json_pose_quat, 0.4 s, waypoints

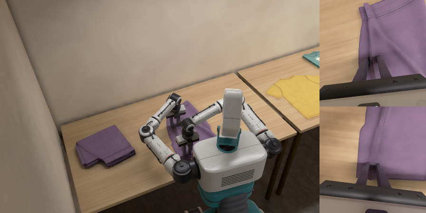R 319 120 817, 5 0 -100, 8 -100 0, 25. L 575 117 819, 14 0 -99, 0 -100 0, 31. Base. Camera -835 524 2278, 73 -16 -66, -27 -96 -6
{"right": {"position": [0.319, 0.120, 0.817], "rotation": [0.000, 0.999, 0.042, 0.027], "gripper": 0.025}, "left": {"position": [0.575, 0.117, 0.819], "rotation": [0.002, 0.998, -0.002, 0.070], "gripper": 0.031}, "base": [0.000, 0.000, 0.000]}

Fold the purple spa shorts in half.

{"right": {"position": [0.319, 0.123, 0.816], "gripper": 0.016}, "left": {"position": [0.575, 0.118, 0.819], "gripper": 0.021}}
